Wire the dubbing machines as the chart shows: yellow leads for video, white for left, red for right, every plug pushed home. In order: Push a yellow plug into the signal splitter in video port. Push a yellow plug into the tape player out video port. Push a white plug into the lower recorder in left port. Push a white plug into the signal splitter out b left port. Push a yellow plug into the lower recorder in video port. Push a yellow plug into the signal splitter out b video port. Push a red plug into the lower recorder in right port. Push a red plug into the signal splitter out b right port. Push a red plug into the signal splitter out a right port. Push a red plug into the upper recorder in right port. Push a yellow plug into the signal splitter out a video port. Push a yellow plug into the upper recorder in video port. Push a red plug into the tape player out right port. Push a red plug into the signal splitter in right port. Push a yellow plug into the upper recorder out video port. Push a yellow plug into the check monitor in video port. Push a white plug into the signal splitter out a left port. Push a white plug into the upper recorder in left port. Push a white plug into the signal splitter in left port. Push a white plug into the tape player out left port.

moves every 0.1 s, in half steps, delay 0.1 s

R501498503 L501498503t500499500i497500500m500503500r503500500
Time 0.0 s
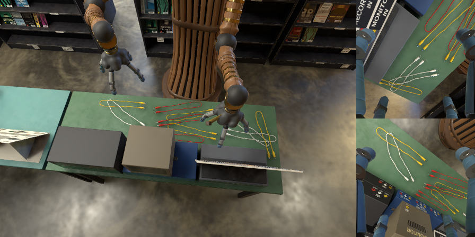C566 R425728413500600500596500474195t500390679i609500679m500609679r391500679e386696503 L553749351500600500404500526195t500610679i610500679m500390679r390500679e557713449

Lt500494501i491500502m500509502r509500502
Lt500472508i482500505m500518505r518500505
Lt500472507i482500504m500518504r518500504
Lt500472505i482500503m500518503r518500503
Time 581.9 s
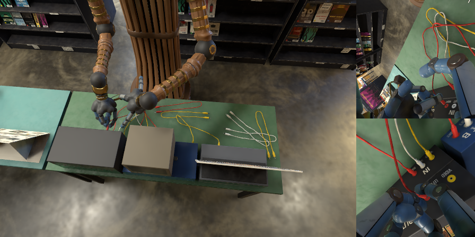C566 R393786367496586450493450414000t500517653i511500679m500476611r490499679e386739505 L428767394451577541581558488025t500522663i645500658m500478663r354500657e531718444

R499498497
hold
hold
hold
R499500497
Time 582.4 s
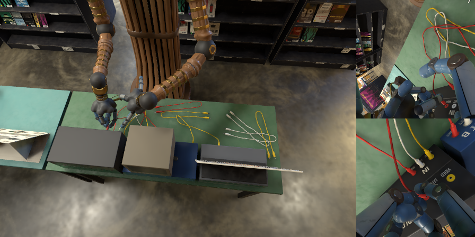C566 R393785366496586450493450414000t500516654i511499679m500476611r490499679e386739505 L428767394451577541581558488025t500522663i645500658m500478663r354500657e531718444

R499498493
R499498493
R497498492
R497498492
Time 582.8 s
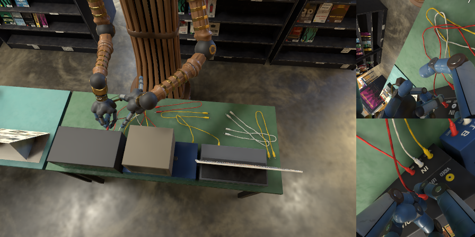C566 R393785365496587450493450414000t500517653i511498679m500476611r490498678e386739504 L428767394451577541581558488025t500522663i645500658m500478663r354500657e531718444

R498496490
R497496487
R498496486
R498496486
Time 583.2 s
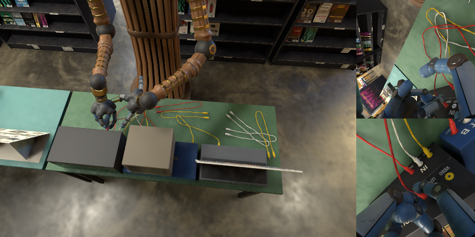C566 R393785364496587450493450414000t500517653i511495678m500476611r490495678e386739502 L428767394451577541581558488025t500522663i645500658m500478663r354500657e531718444

R498494486
R497496487
R497496487
hold
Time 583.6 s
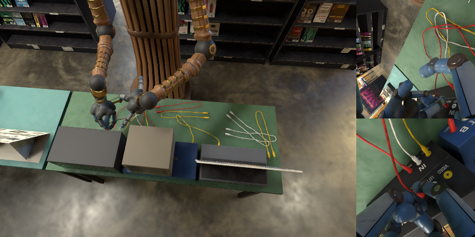C566 R393785362496587451493450413000t500516654i511493678m500476611r490493678e387738500 L428767394451577541581558488025t500522663i645500658m500478663r354500657e531718444

hold
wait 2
R499498497
R500500504
R501502512
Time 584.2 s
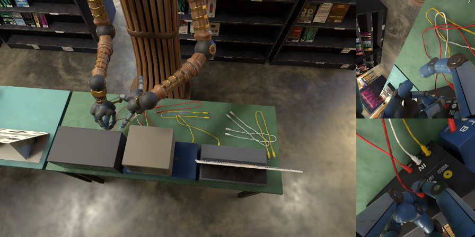C566 R393785362496587451493450413000t500517653i511493678m500476611r490493678e387738500 L428767394451577541581558488025t500522663i645500658m500478663r354500657e531718444

R501504516
R501504516
R502502514
hold
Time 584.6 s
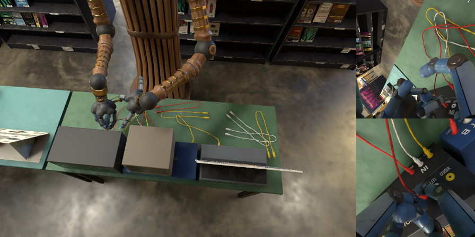C566 R393786364496586450493450414000t500517653i511501679m500476611r490501678e386739503 L428767394451577541581558488025t500522663i645500658m500478663r354500657e531718444

hold
hold
Rt500502499i507500501r493500501
Rt500503496
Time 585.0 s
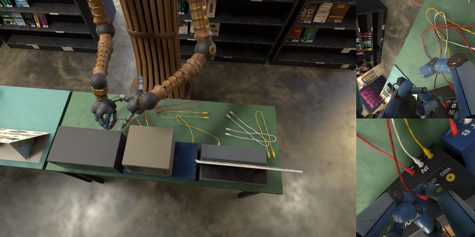C566 R393786365496586449493449414000t500516654i511502679m500476611r490502678e386739504 L428767394451577541581558488025t500522663i645500658m500478663r354500657e531718444

Rt500504495i507500501r493499501
Ri505499500r493499501
Ri501499500r497499500
Ri499498500r500499500
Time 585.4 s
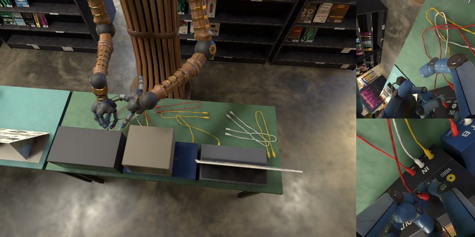C566 R393786366496586450493450414000t500517652i518502679m500476611r483502679e386739504 L428767394451577541581558488025t500522663i645500658m500478663r354500657e531718444

hold
Rt500502498r501499500
Rt500502499
hold
Rt500502499
Rt500502500
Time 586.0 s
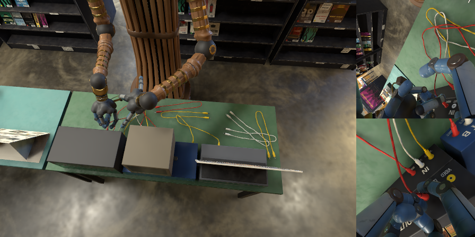C566 R393786365496586450493450414000t500517653i517500679m500476611r482500679e386739504 L428767394451577541581558488025t500522663i645500658m500478663r354500657e531718444

R500496504 L503500504
R504478520500498496500t500502500 L514502507499496497500
R507458539498496490500t500503498 L529504510500490496500
R521452566497492483500t500504495 L538504513501488494500
R536458585497488474500 L544504515502486492500e524510532
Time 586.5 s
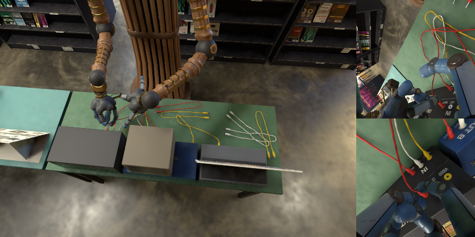C566 R394782369499586449492450414000t500515656i517500679m500476611r482500679e385739508 L432767395451577539582557491025t500522663i645500658m500478663r354500657e533719448

R544468591496486469500t500504494 L550506516502484492500
R546478586496484469500e473496580 L555510516502482492500
R544490573496484467500 L558510513503482490500
R541500561496484464500 L558508513503484490500
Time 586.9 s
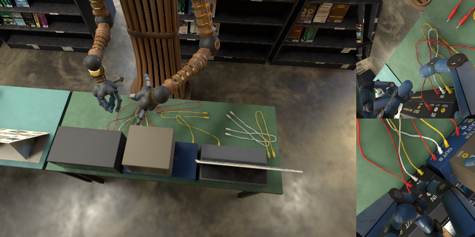C566 R404774388522583448490449415000t500517652i517500679m500476611r482500679e380739526 L443769398450580534585552503025t500522663i645500658m500478663r354500657e538723459

R540506554496484464500t500502498 L555508514503484490500
R543506553495482466500t500502499 L555508514503482490500
R541506552495484466500 L556508517503482490500e517508542
R540508549496484464500t500502499 L556508517503484490500
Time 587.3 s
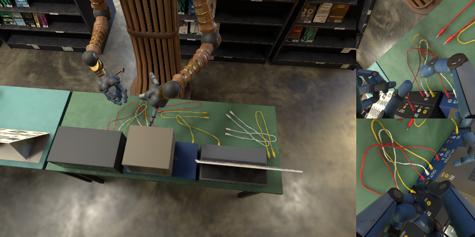C566 R414774401548572450488449415000t500517652i517500679m500476611r482500679e376737539 L456771400451582528587547516025t500522663i645500658m500478663r354500657e541727471

R541514543496484464500t500502499 L553506515503486490500e530496529
R540518536495484466500t500502500 L547506513502486492500e543488517
R538520530496484469500t500502500 L540506509504488493500
R535520524496486471500t500502498 L534504508503490495500
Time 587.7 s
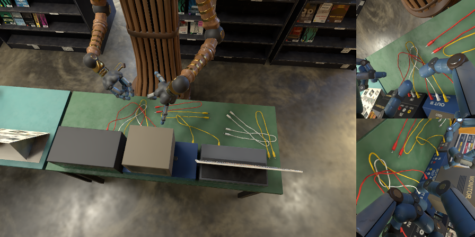C566 R424777410570556455485450415000t500516655i517500679m500476611r482500679e374735546 L467773403453585522587541527025t500522663i645500658m500478663r354500657e548727479

R528520516496490476500t500504495 L527502509502492496500
R519516512498492481500t500504494 L522502509500494496500
R510508507t500504495 L513500506500496496500
R501502503499498497500 L503498504501498498500
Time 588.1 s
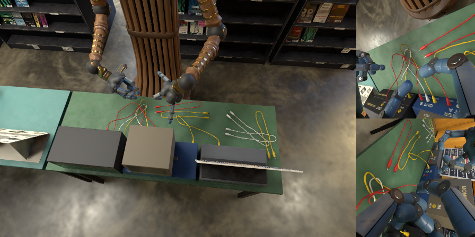C566 R431780414582541460483451414000t500516653i517500679m500476611r482500679e375736545 L474774404454587520586538534025t500522663i645500658m500478663r354500657e550727484

hold
hold
hold
Rt500502498
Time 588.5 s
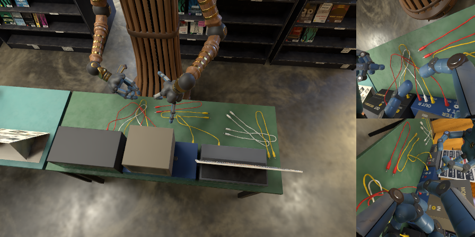C566 R431781414583540461483451414000t500517652i517500679m500476611r482500679e375736545 L474774404455587520586537535025t500522663i645500658m500478663r354500657e550727484

Rt500502499
R498500504
Rt500502499
Rt500502500
Rt500502500
Rt500502498
Rt500504495 B500503500
